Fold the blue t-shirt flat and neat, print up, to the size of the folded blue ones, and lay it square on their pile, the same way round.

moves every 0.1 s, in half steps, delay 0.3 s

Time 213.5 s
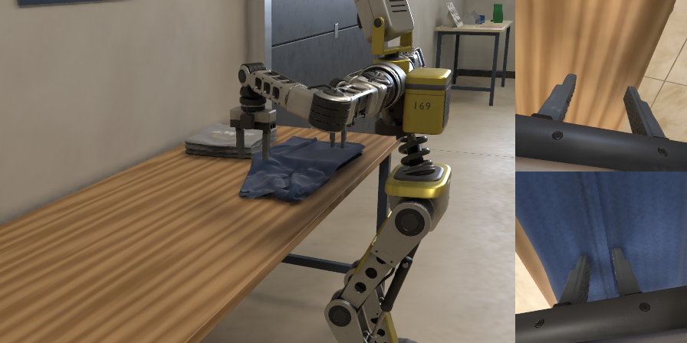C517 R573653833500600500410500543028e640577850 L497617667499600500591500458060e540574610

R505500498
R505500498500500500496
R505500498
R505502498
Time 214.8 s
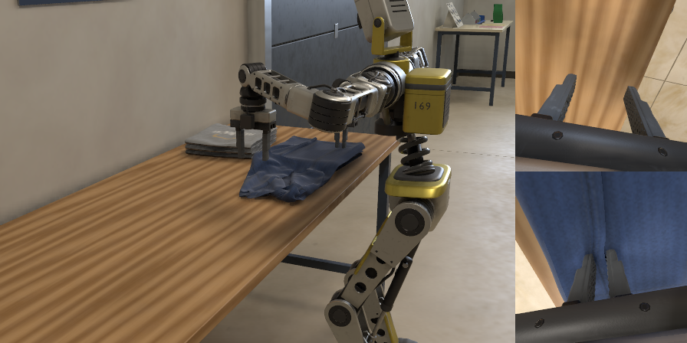C517 R575654832500600500410500543015e642577849 L497617667499600500591500458060e540574610

R500496500502500504520
R502500499502500505500e512504492
R502506499e508504494
R500508500e501502497
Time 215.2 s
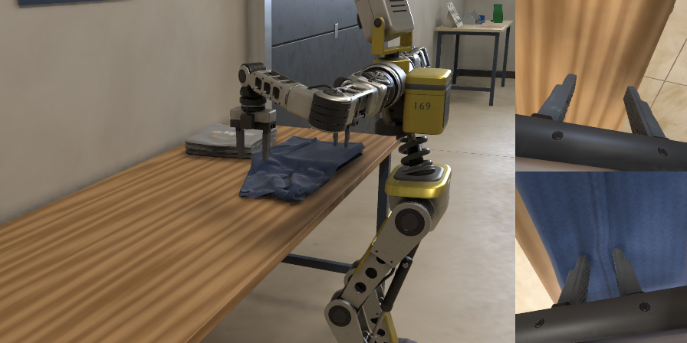C517 R576652832497600501409497542029e644577849 L497617667499600500591500458060e540574610

R500510500e497500499
R500508500e498502501
R500504500
R500504500
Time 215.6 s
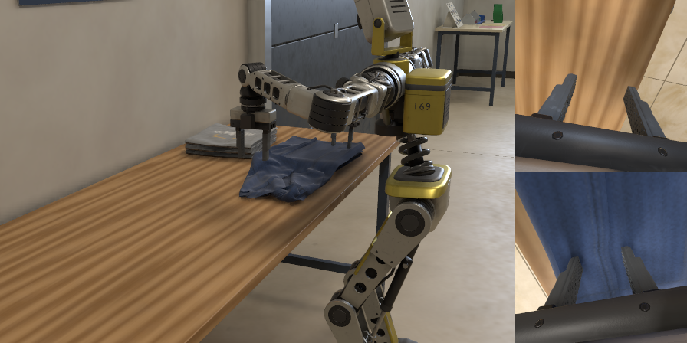C517 R576653832495600502409494542049e646577848 L497617667499600500591500458060e540574610

R502504499500500500494
R504504498
R505502498501500502494
R507504497
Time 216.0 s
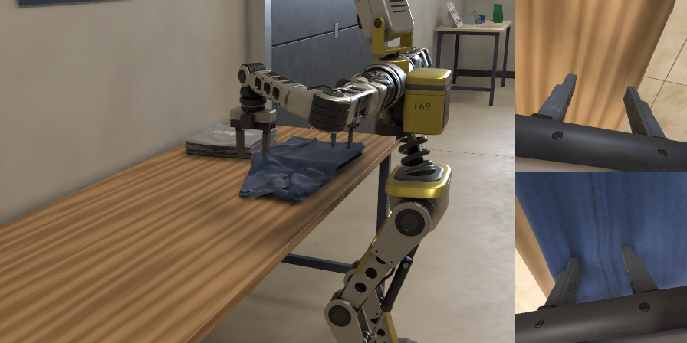C517 R576653832495600503409495542050e645578848 L497617667500600500591500458060e540574610

R505504498500500500494
R507504497
R507504497500500500490
R509504496
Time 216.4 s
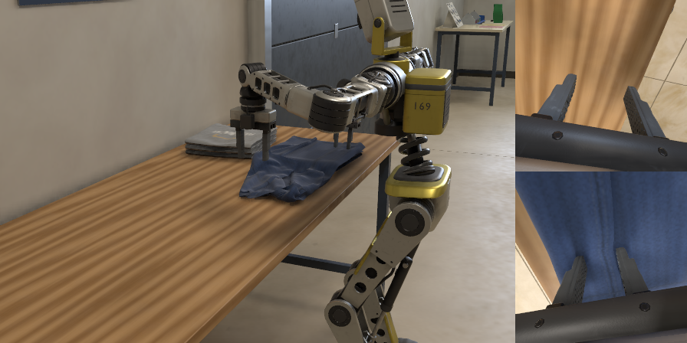C517 R577653831495600503409494542037e646578848 L497617667499600500591500458060e540574610

R507502497500500500497
R509502496
R509502496500500500493
R509502496
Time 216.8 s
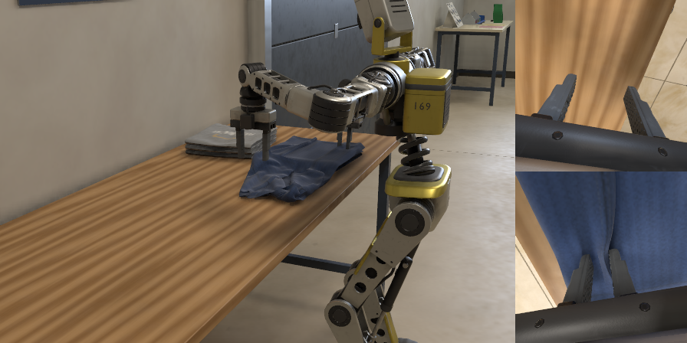C517 R578654831495600503409494542021e647578847 L497617667499600500591500458060e540574610

hold
R504502498
hold
hold
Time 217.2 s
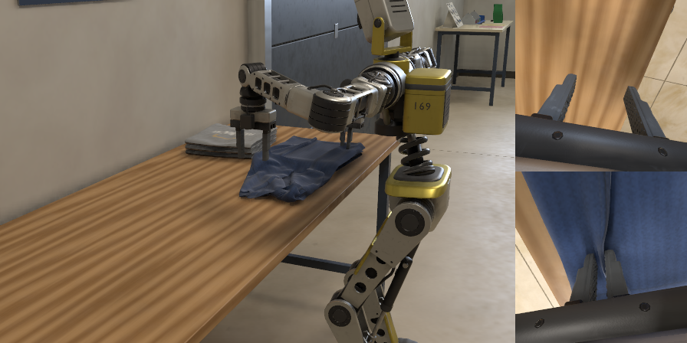C517 R579654830495600503409494542011e649578846 L497617667499600500591500458060e540574610

R502502499499500498505
hold
R502502499500500500496
hold
hold
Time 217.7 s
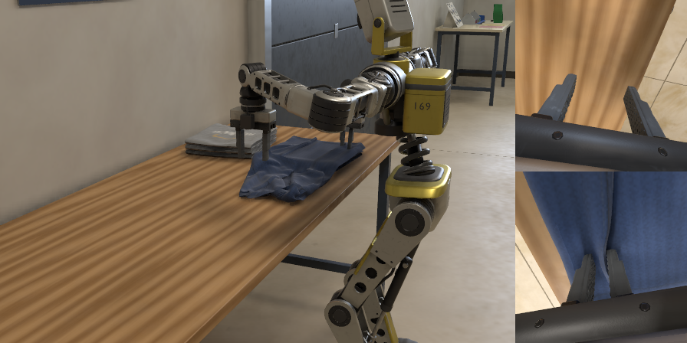C517 R580654830495600503409494542016e649577846 L497617667499600500591500458060e540574610

hold
hold
R503502501500500500494
R504502500500500500494
R505502498
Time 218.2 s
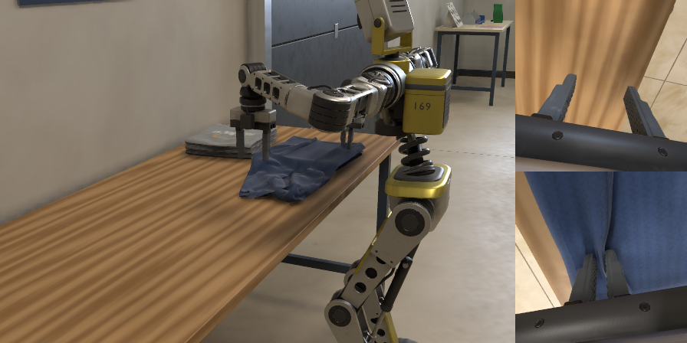C517 R580654830495600503409494542012e649577846 L497617667499600500591500458060e540574610

R505502498
hold
R502502499499500498490
hold
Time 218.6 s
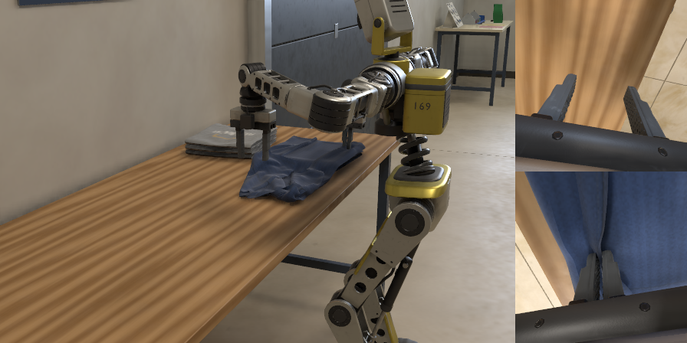C517 R581654830495600503409494542006e650577846 L497617667499600500591500458060e540574610

hold
R501496502
R499490503499500498500
R495486504497502497500
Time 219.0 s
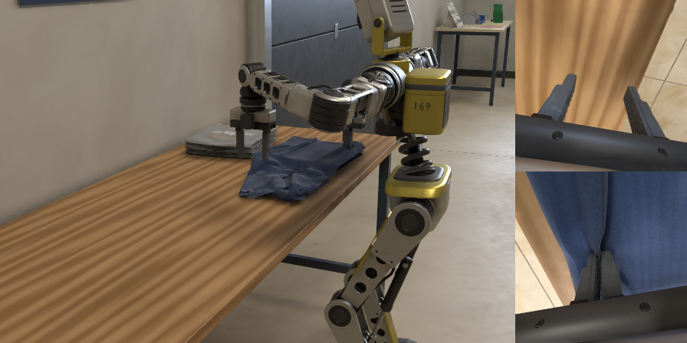C517 R581654829495600503409495542004e650577846 L497617667499600500591500458060e540574610

R491484504496502495500
R487484506498500495500
R485488507498500495500
R482492508
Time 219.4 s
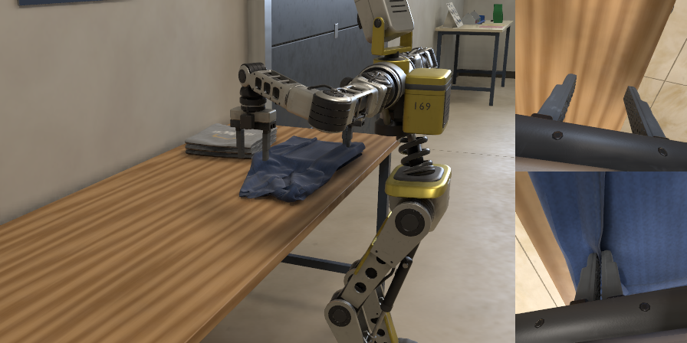C517 R580651830497600501410497543004e650577846 L497617667499600500591500458060e540574610

R478496510
R475498513
R475498513
R478500510
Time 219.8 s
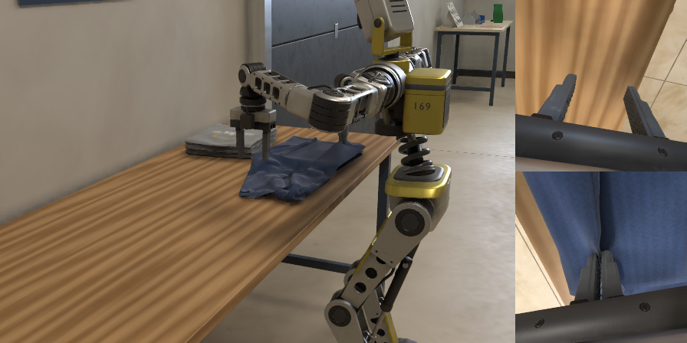C517 R577649832500600499410500543004e645577848 L497617667499600500591500458060e540574610

R482502508
R485508507
R488514508
R491516504
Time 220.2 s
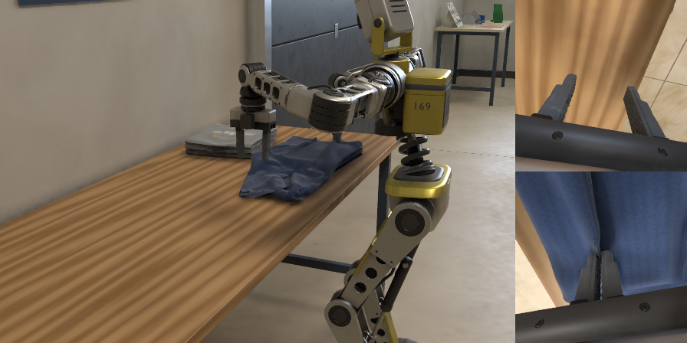C517 R572649834500600499410500543004e641577850 L497617667499600500591500458060e540574610

R493512503
R496508502
hold
hold
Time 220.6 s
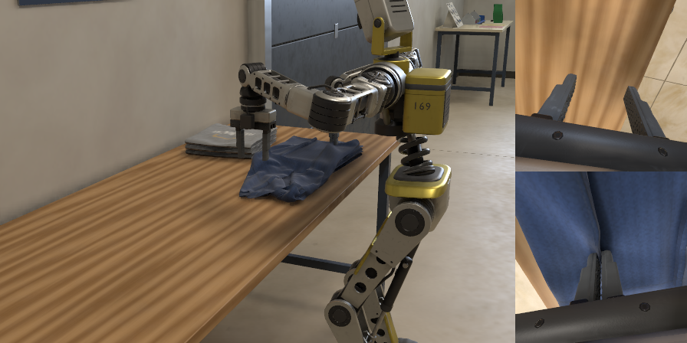C517 R569652835500600499410500543004e637578851 L497617667499600500591500458060e540574610

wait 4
R498500501
R495500502503500501514
R491500504503500501510
R489500505500498500516
R485498507
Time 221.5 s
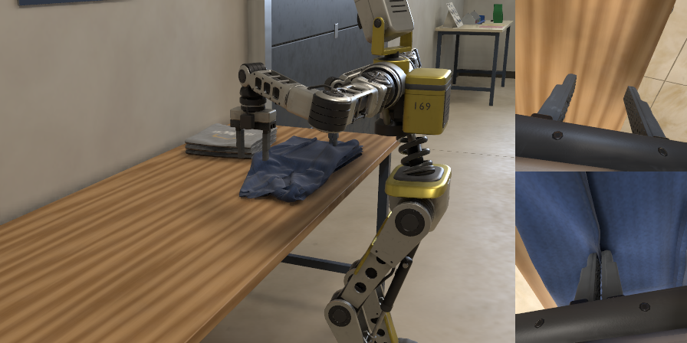C517 R569652835500600499410500543004e637578851 L497617667499600500591500458060e540574610

R484496507500500500528
R485492507
R485486507500500500505
R488478503
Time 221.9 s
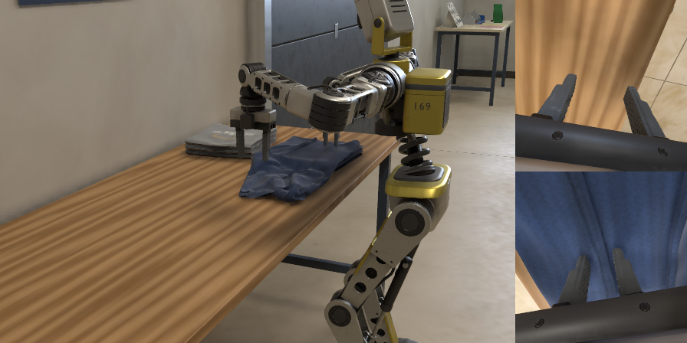C517 R567652836500600500409500542029e634578852 L497617667499600500591500458060e540574610

R491472500
R492466497
R489460494
R491456489500506500500
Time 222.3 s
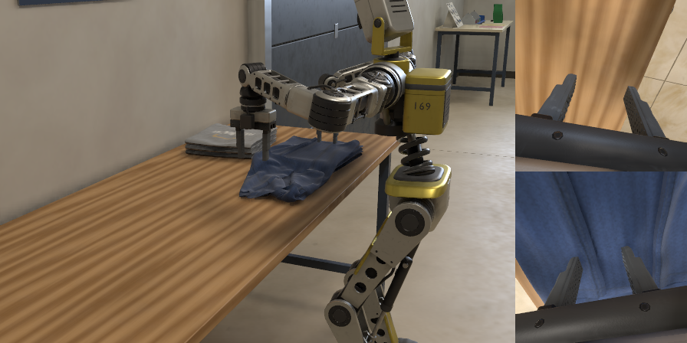C517 R563649838500600500409500542050e632577853 L497617667499600500591500458060e540574610

R491454484500510500500
R488452479500512500500
R485452476500514500500e477484504 Le502500499
R483452472500514500500
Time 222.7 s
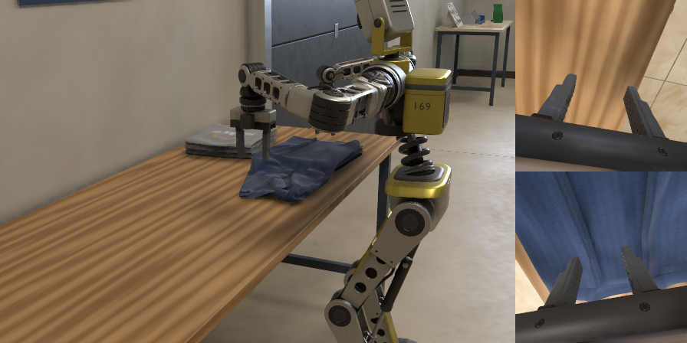C517 R561641836500600500410500544050e631576853 L497617667499600500591500458060e540574610

R483454468500514500500
R484458464499514498500
R481460463499512498500
R482464464500510500500
